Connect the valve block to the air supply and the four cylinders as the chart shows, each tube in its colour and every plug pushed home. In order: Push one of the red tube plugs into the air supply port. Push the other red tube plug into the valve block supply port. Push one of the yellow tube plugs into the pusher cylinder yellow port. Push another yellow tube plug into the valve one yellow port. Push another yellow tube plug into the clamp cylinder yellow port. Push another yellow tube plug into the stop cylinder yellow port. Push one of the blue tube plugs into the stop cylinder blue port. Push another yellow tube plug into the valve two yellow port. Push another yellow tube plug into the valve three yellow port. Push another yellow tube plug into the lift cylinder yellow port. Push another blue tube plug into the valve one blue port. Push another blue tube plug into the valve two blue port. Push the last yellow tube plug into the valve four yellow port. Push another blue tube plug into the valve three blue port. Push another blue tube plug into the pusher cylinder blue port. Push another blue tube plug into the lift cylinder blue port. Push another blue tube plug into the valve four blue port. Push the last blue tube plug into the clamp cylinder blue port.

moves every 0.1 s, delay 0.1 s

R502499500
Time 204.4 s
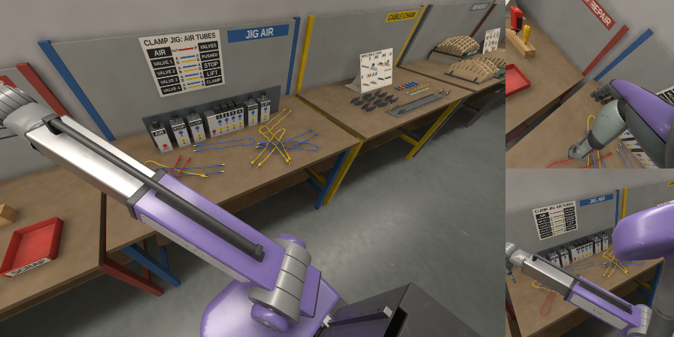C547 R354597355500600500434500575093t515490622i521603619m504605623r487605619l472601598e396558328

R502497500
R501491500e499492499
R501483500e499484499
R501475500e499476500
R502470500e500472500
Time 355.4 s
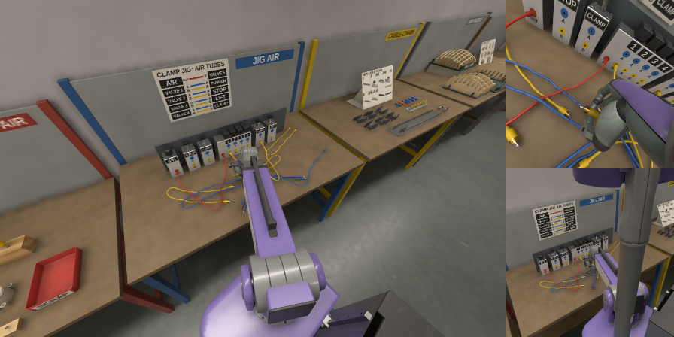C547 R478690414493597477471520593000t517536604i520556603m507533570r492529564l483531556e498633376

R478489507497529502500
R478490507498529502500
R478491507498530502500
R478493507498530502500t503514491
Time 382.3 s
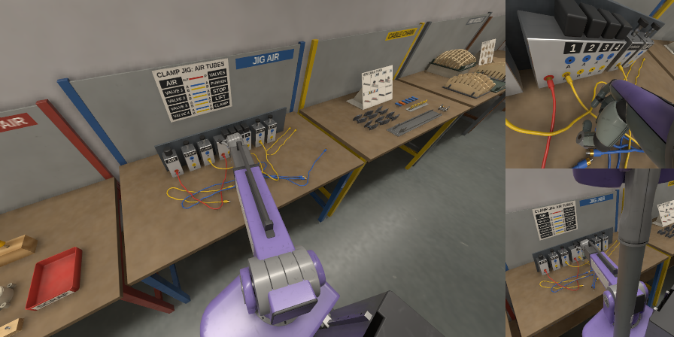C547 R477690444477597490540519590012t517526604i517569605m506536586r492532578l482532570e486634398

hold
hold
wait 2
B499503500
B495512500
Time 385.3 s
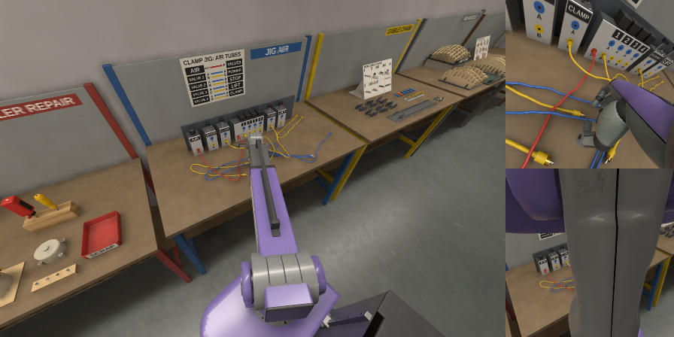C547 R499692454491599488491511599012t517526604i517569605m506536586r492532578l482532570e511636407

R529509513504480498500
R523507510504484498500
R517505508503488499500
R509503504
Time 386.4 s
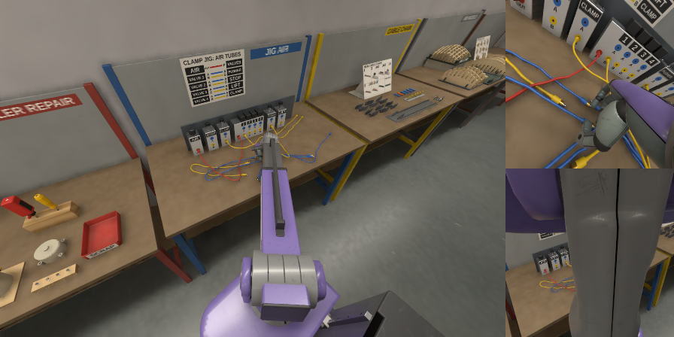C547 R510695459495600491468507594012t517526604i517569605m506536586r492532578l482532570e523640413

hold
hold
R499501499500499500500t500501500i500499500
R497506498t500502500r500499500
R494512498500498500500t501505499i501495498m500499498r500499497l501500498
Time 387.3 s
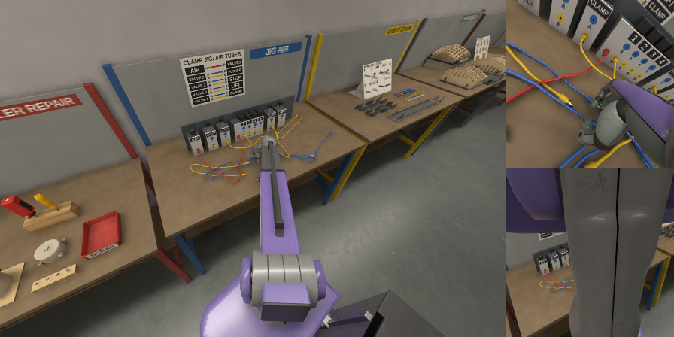C547 R506703458496600491464507593006t517530603i518566604m506536586r491531577l482532569e521647413

R497513499
R498510499
R499506499
hold
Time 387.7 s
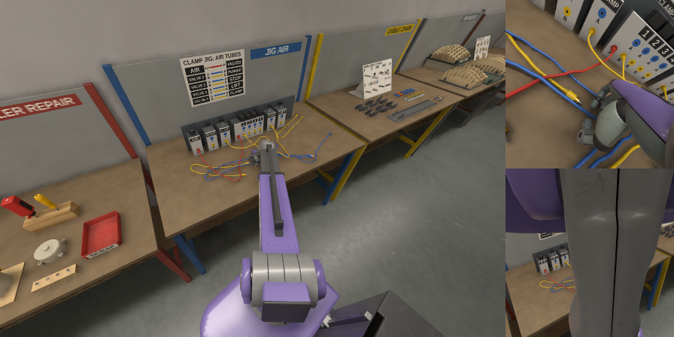C547 R505708458496600491463507592009t518528604i518567605m506536587r492531578l482532571e520650413

hold
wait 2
R500502499t500503500i500497500
R500503499t500505500i500496500
hold
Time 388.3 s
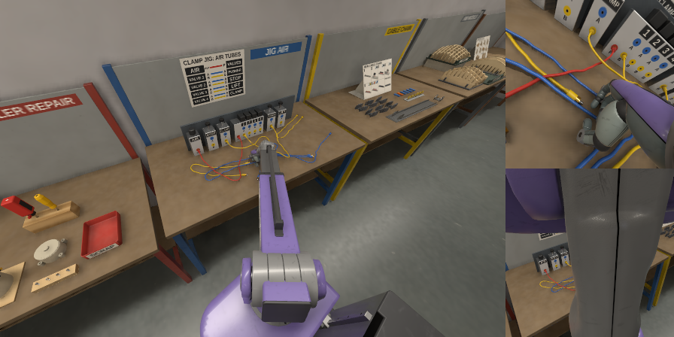C547 R505708458496600491463507593006t518530604i518565604m506536587r492531578l482532571e520651413

R500503499i500496501
Rt500502500i500497501
Ri500497501
Rt500502500i500497501
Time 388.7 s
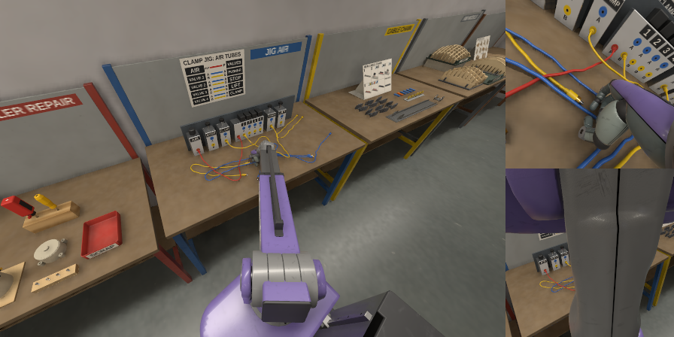C547 R505708458496600491463507593000t518534604i519560603m506536587r492531578l482532571e520651413

Rt500503500i500497501
Rt500504500i500497500
Ri501496500
R500501499t500503500i501496500
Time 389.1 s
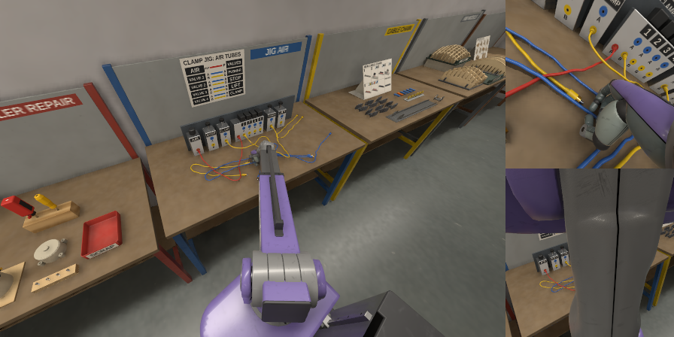C547 R505708458496600491463507593000t517537604i519557603m506536587r492531578l482532571e520651413

Rt500503500
Rt500504500i500496499
Rt500502498i500497498
Rt501509495i502491494m500499497r500499496l501500497
Rt502515491i503486490m500498496l502499496
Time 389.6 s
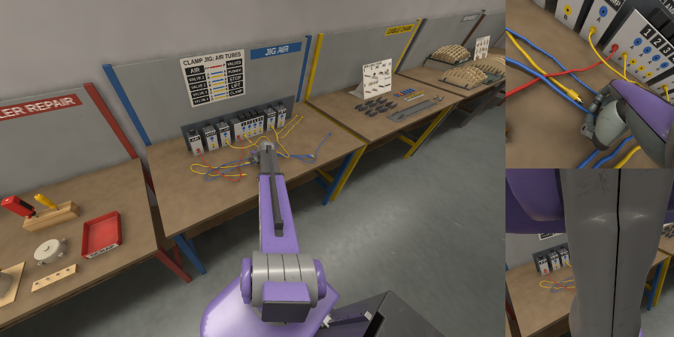C547 R505708458496600491463507593000t517538604i519555603m506536587r492531578l482532571e520651413

R500497500t502516490i503485489m500498496r500499496
R500490500t502516490m500498496r500499496l502499496
R500481496500503500500m500498496r500499496l502499496
R499473487500509500500m500498496r500499496
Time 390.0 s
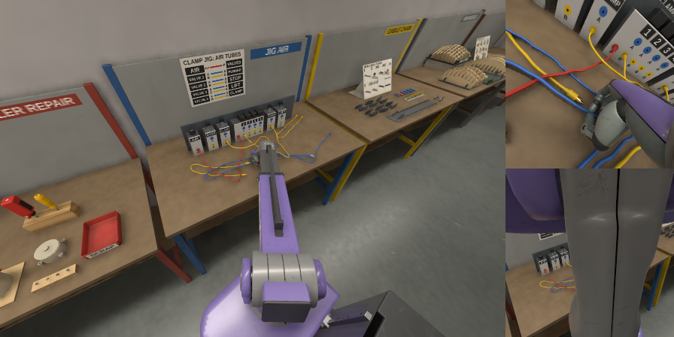C547 R505707458496599491463507593000t518539603i520555603m507534582r492530574l483531565e520648413

R497472475500517500500i503485488m500499496r500499496l501499496
R495475466500524500500m500499496r500499496
R494480461500528499500m500499496r500499496l500500497
R493482459500530499500m500499496r500499496
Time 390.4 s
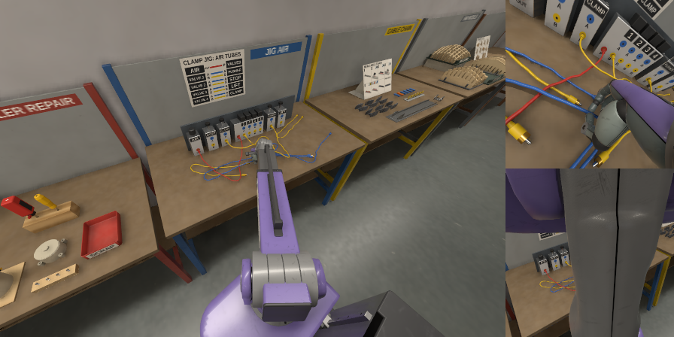C547 R503697448494599492485507599000t518539603i520555603m507533577r492529570l484530561e514640398

R493483460500530499500m500499496r500499496
R493483459500530500500m500500496r500500496l500501499
R493485461500530500500l500501499
R492487462499531500500m500501498l500501499
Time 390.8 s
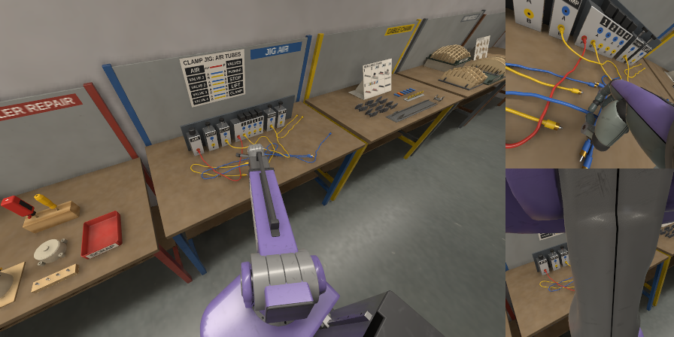C547 R501691434491600495523507597000t518539603i520555603m507532572r492528566l483530558e504635382

R489492466499531499500m500501498r499500497
R486497469499530499500
R483500472500530499500r500501498l501500500
R482501474499530500500
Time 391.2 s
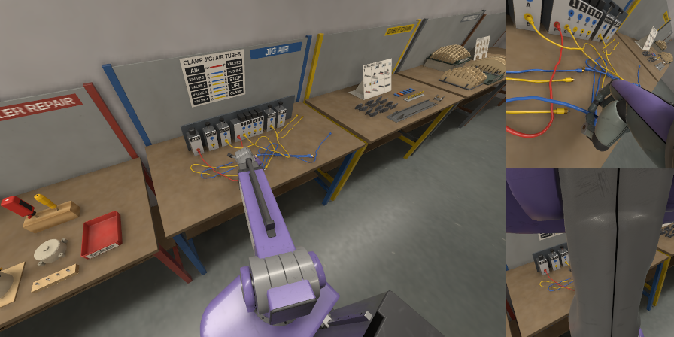C547 R496688421490600499559507581000t518539603i520555603m507533570r492528564l483531557e492633372

R481502475499530500500
R481503475499530500500
R481503475499530499500
R482502475499531500500
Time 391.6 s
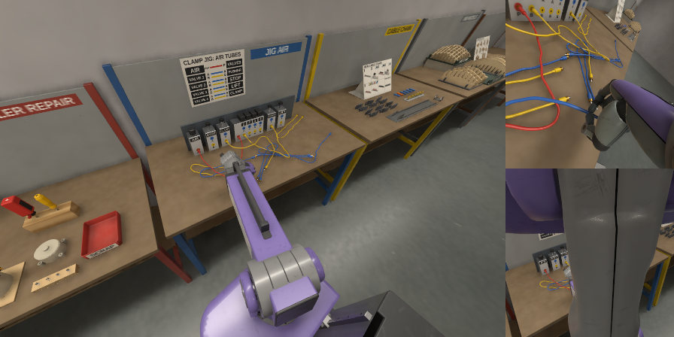C547 R489689412490599503585507552000t518539603i520555603m507533570r492529564l483531557e480634369

R482502475499531500500
R481503475499531500500
R479505475499530500500
R476508476498530500500
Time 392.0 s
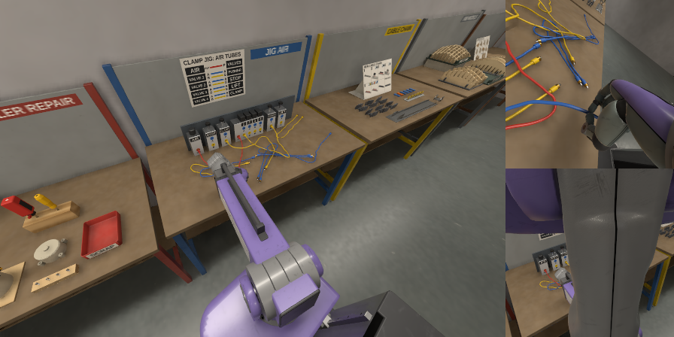C547 R482690403492599507599506515000t517539603i520555603m507533570r492529564l483531557e469635369

R472511477498530500500
R467514479498530500500
R464517479499530501500
R463519480499530501500t502516490
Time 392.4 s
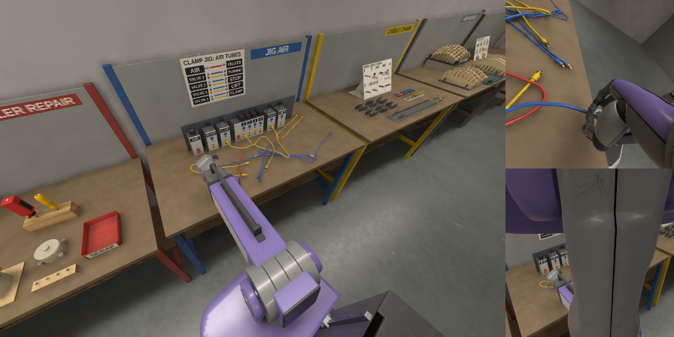C547 R472694395496599509597506477000t517539603i520555603m507533570r492529564l483531557e458639372

R466522480499528501500
R471524482499523500500
R478523485499516501500
R485521489498509501500
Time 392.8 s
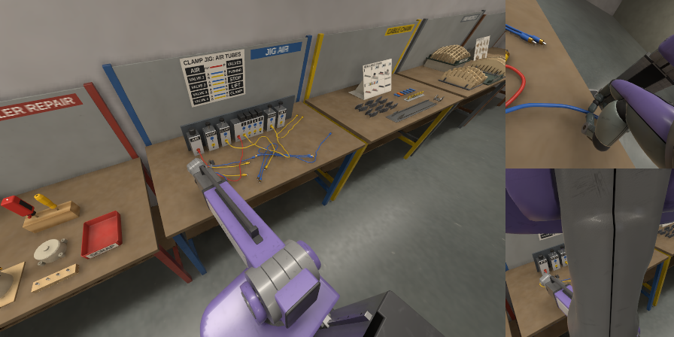C547 R460702388499599511584506446000t517539603i520555603m507533570r492529564l483531557e449646374

R492514493499505501500
R497507497499502501500
hold
hold
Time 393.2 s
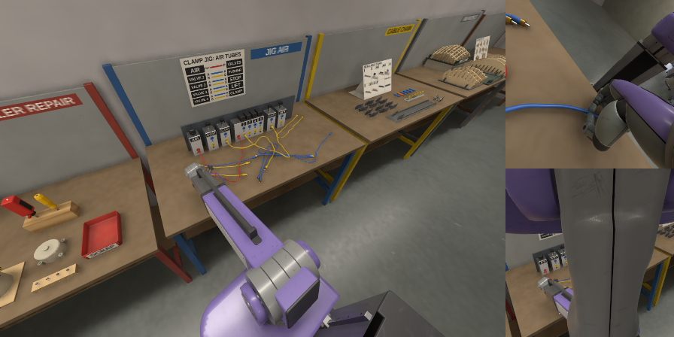C547 R457707385499599510581507441000t517539603i520555603m507533570r492529564l483531557e447649374

hold
hold
hold
R502500501
hold
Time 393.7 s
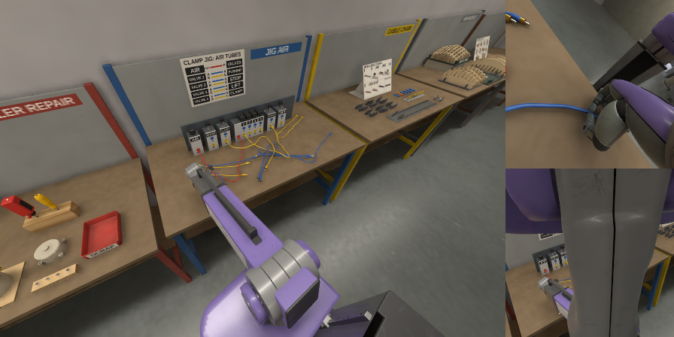C547 R457707385499600510581507441000t517539603i520555603m507533570r492529564l483531557e447649374

hold
hold
Ri503485489
Rt502510494i502491493m500500503r499500502l500500502
Rt501498499i500504500m500501510r499501506l500500506
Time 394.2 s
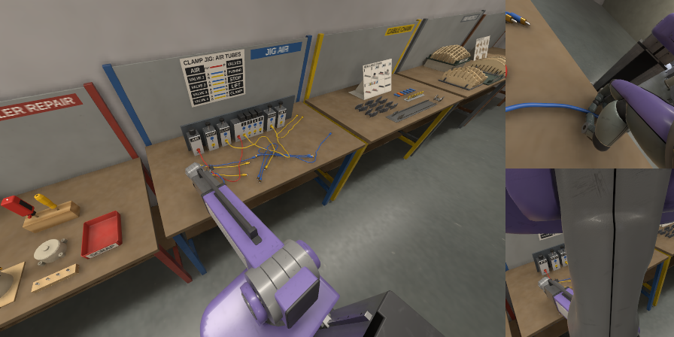C547 R457707386499600510581507441000t517539603i520555603m507533570r492529564l483531557e447650375

Rt500488501i498513502m500502511r499500509l500501512
Rt500487501i498515503m500502507r499502510l500501508
Ri497513502m500501503
Ri499505501m500501503r500501503l500501502
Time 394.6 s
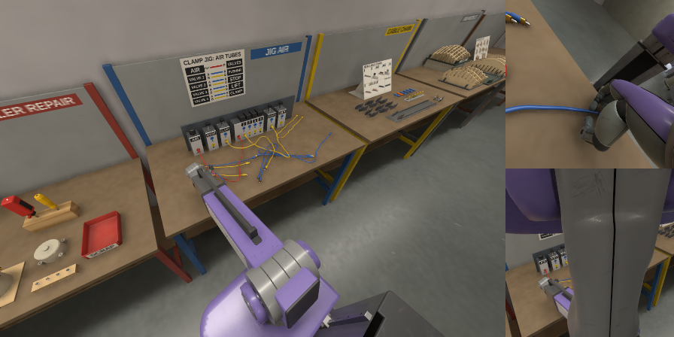C547 R457707386499600510581507441008t517528604i518567605m507534580r491530575l482531566e447650375

Rt500499500r500501502l500501502
Ri500499500m499501503l500501502
R500499500m499501503l500501504
R500498500i500499500l500500503
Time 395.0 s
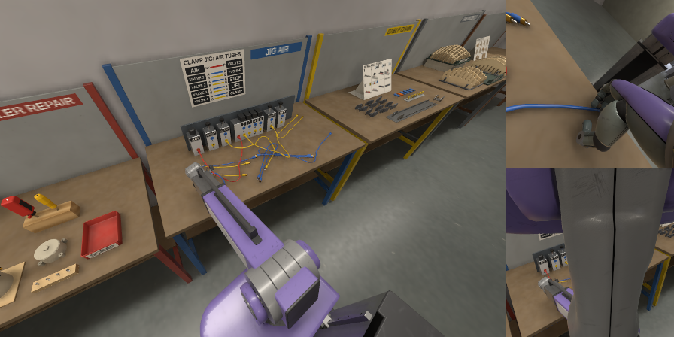C547 R457707386499600510581507441012t517526604i517570606m506535583r491531578l482532568e447649375

R501492500m500501503l500500502
R501485500
R499475497
R496469493
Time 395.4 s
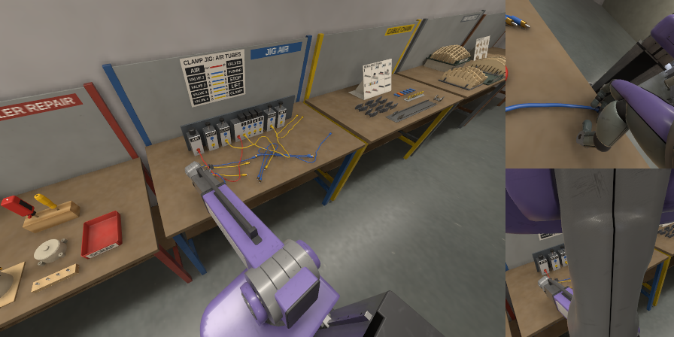C547 R457704386499600510581507441012t517526604i517570606m506536586r491532578l482532570e447645374

R493468488
R491473485
R490484484
R491494486
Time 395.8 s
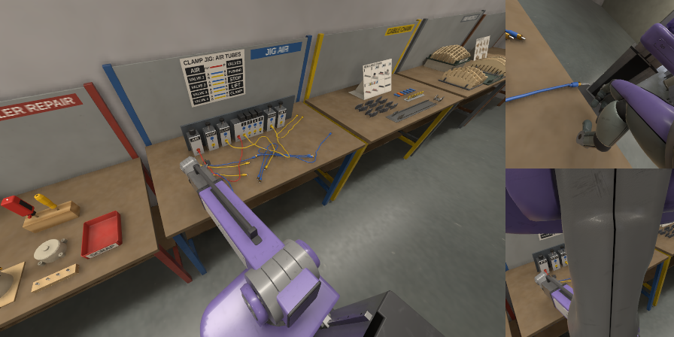C547 R454693381499599510581507441012t517526604i517570606m506536586r491532578l482532570e445637369

R494500491
hold
R500500499
hold
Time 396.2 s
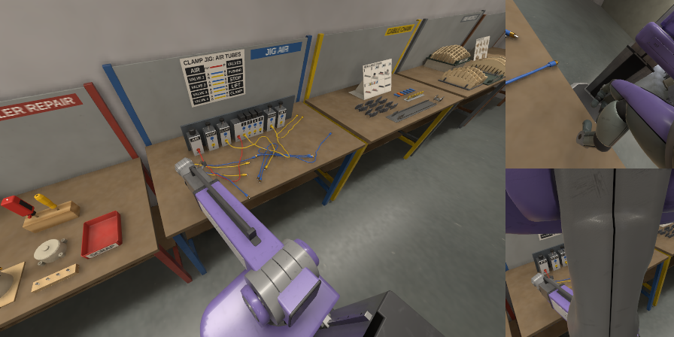C547 R452693378499600510581507441012t517526604i517570606m506536586r491532578l482532570e444637368

hold
B500499500
B500494500
B500486500
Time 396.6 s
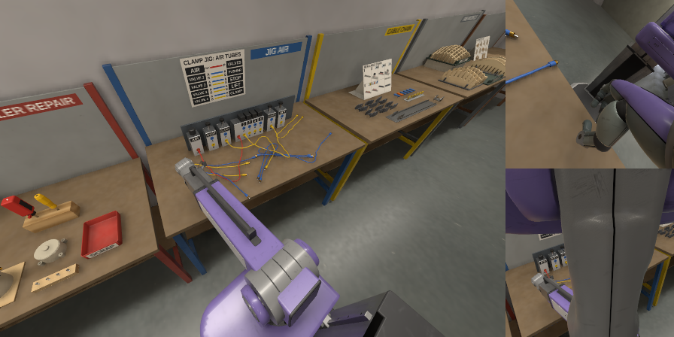C547 R452693379499600510581507441012t517526604i517570606m506536586r491532578l482532570e444637368

B501477500
B501470500
B502463500
B502456500
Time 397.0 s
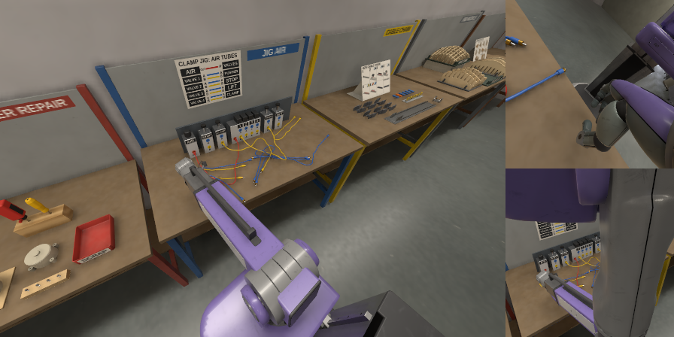C547 R449699382499600510579507439012t517526604i517570606m506536586r491532578l482532570e441643372

B502450500
B502444500
B502439500
B502434500
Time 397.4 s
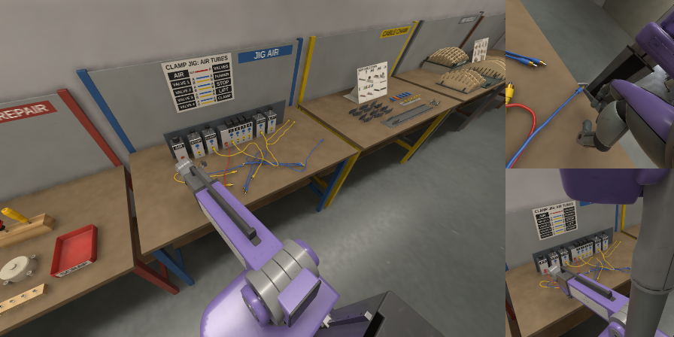C547 R457695381499600510582507443012t517526604i517570606m506536586r491532578l482532570e449639370

B502430499
B503427499
B503426500
B503424500
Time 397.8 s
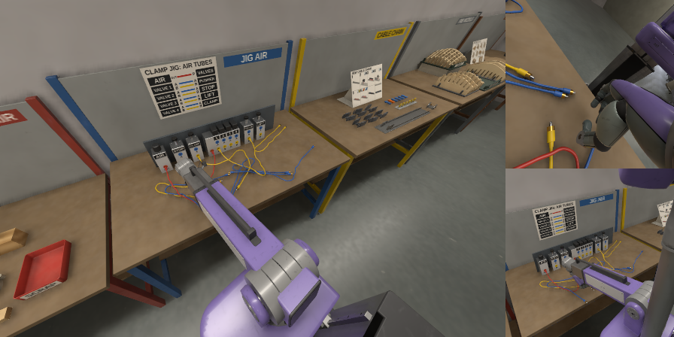C547 R455696379499600510581507441012t517526604i517570606m506536586r491532578l482532570e447641369

B503423500
B503423500
B503425500
B503426500
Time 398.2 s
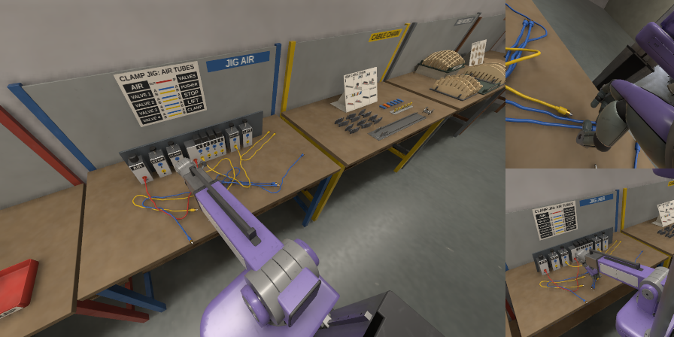C547 R455694382499600510581507442012t517526604i517570606m506536586r491532578l482532570e447639371

B503429500
B502433500
B502437499
B502441500
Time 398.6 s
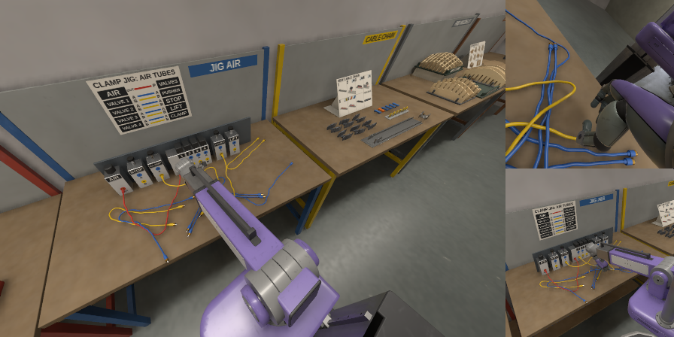C547 R455694384499600510581507441012t517526604i517570606m506536586r491532578l482532570e446638373

B502447500
B502453500
B501460500
B501467500
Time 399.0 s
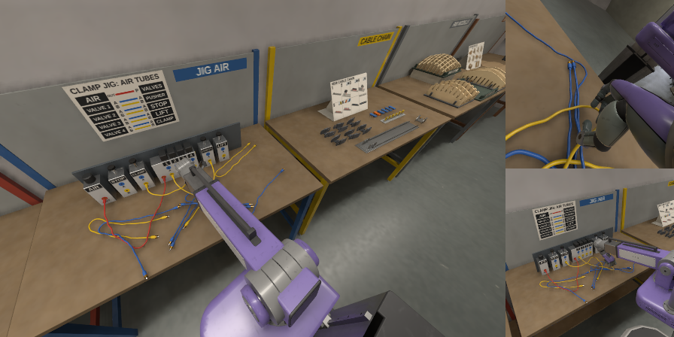C547 R455696380499600509581507442012t517526604i517570606m506536586r491532578l482532570e447640369

B501475500
B501482500
B500490500
hold
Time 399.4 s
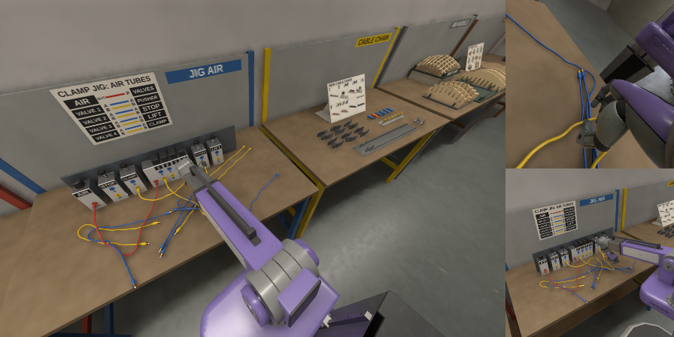C547 R450694379499600509581507441012t517526604i517570606m506536586r491532578l482532570e442638368

hold
hold
hold
hold
R498499499500494500500
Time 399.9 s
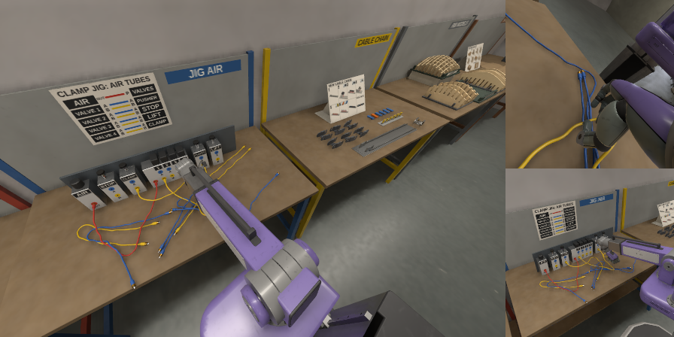C547 R450694378499600510581507441012t517526604i517570606m506536586r491532578l482532570e442638368

R495498498500488500500
R491498496500481500500
R490498495500476500500
R488499494500472500500
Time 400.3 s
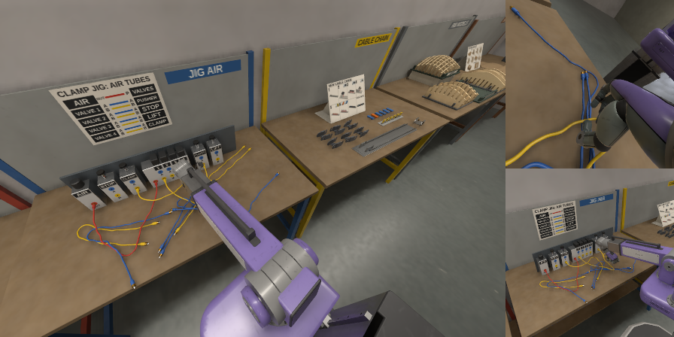C547 R447693377497600509589507456012t517526604i517570606m506536586r491532578l482532570e438638362

R487498495500470500500
R486498495500470500500
R486498495500470500500
R487498495500469500500
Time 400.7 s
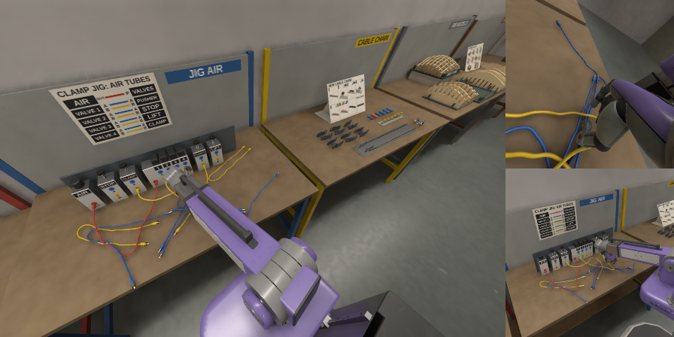C547 R442693376494600507600506492012t517526604i517570606m506536586r491532578l482532570e435637352

R487498495501469500500
R488498494501469500500
R488498494501470500500
R486497495501470500500
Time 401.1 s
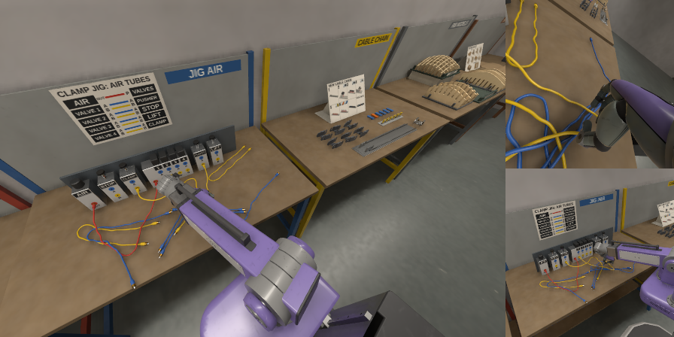C547 R437693374492600505594506532012t517526604i517570606m506536586r491532578l482532570e435637342

R483497497500470500500
R479498500500470500500
R476499503500469500500
R474499504501470500500
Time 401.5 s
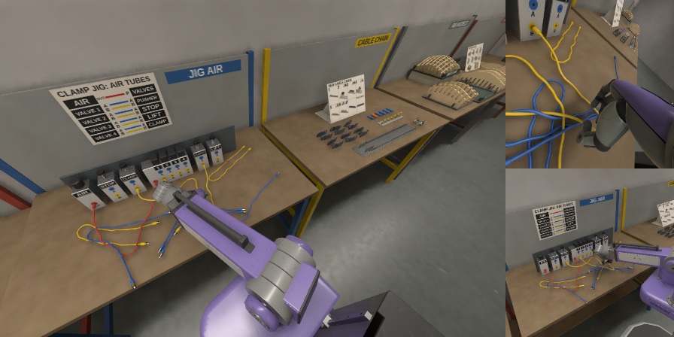C547 R430692373492600501575505566012t517526604i517570606m506536586r491532578l482532570e435636336

R474498504501469501500
R475498504501470501500
R476497504500469501500
R477497504500470501500
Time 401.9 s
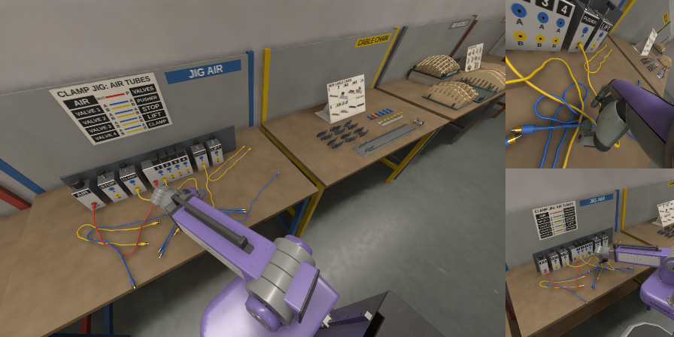C547 R420692374493600499543504590012t517526604i517570606m506536586r491532578l482532570e435636334

R478497503500469501500
R480498501501470501500
R481498500501469501500
R483498499500470501500
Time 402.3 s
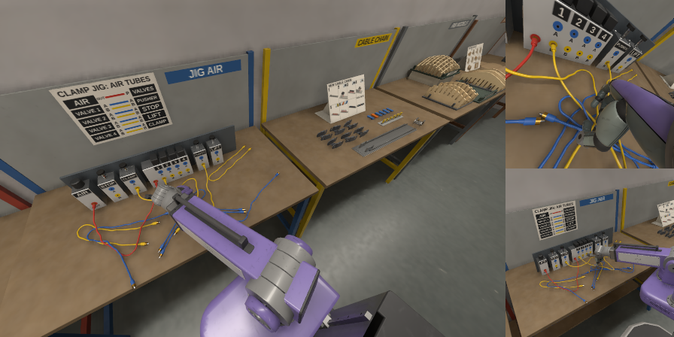C547 R411691375494600496505504600012t517526604i517570606m506536586r491532578l482532570e437636334

R485498498500469502500
R487498497500470502500
R488498497500469502500
R488498497500469501500
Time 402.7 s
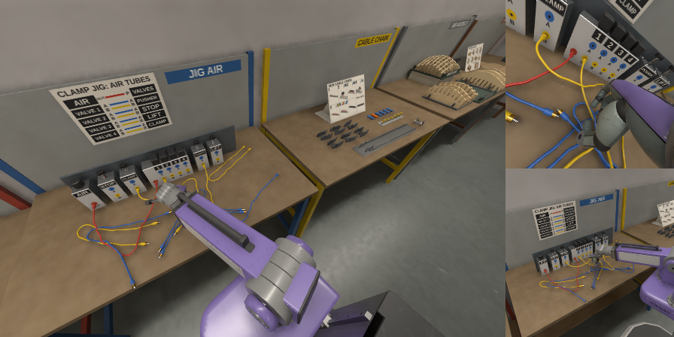C547 R406690373495600494466504594012t517526604i517570606m506536586r491532578l482532570e441635337

R489498497500470501500
R491498495500470501500
R492497493499470501500
R493497490499469501500
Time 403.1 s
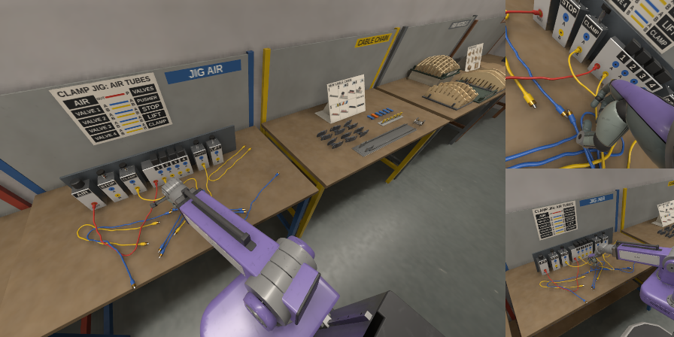C547 R401690372498600494432503573012t517526604i517570606m506536586r491532578l482532570e443635341

R494498489499469501500
R496499487499469501500
R498500485499470501500
R499501483499470501500
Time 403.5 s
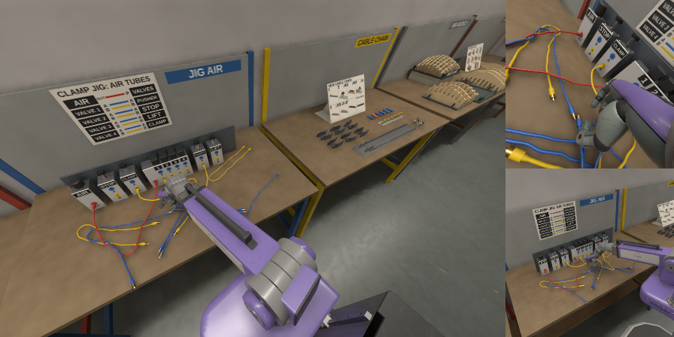C547 R399690367501600493409503541012t517526604i517570606m506536586r491532578l482532570e444635346

R499502481499469501500
R497503483498469501500
R493503487498469501500
R489503491498469501500
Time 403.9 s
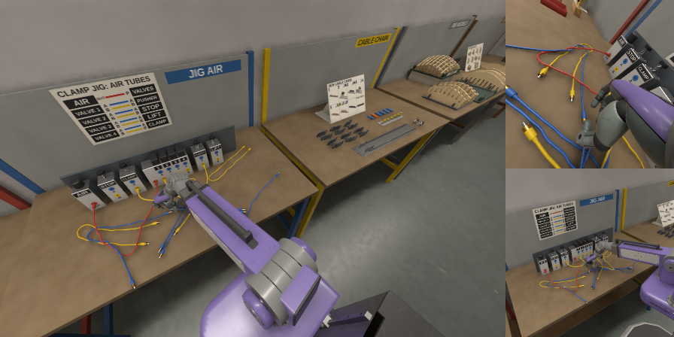C547 R398691361502600494400502503012t517526604i517570606m506536586r491532578l482532570e442636350

R487502493499469500500
R486502494499469500500
R485502494499469500500
R485503495498469500500
